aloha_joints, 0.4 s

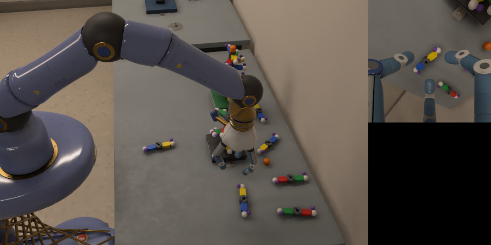R joints 13 47 6 76 -6 57 -9, 614 -88 899, 0 0 -100, 100 6 0, 52, tips 0 -34 146, 30 17 146, -29 17 147. Torso joints 535. Base. Camera 380 -711 1675, 11 72 -69, 99 -15 0
[0.227, 0.825, 0.113, 1.329, -0.098, 0.997, -0.160, 0.37, 0.000, -0.034, 0.146, 0.030, 0.017, 0.146, -0.029, 0.017, 0.147, 0.535, 0.000, 0.000, 0.000]

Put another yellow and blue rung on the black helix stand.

[0.250, 0.988, 0.050, 1.166, -0.056, 0.989, -0.020, 0.37, 0.000, -0.034, 0.146, 0.030, 0.017, 0.146, -0.029, 0.017, 0.147, 0.535, 0.000, 0.000, 0.000]
